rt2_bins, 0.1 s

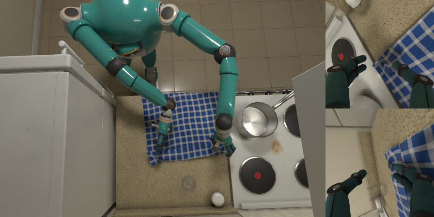R 683 156 76, 90 -24 -37, -35 12 -93, 60, tips 0 -39 146, 12 38 147, -12 38 147. L 694 474 76, 48 15 -87, -56 -71 -43, 60, tips 0 39 145, 12 -38 147, -12 -38 147. Camera 684 184 1152, -19 0 -98, 4 100 -1

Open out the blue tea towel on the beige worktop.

0 121 130 138 124 135 128 133 128 128 128 128 128 128 128 128 128 122 127 139 128 128 128 133 128 128 128 128 128 128 128 128 128
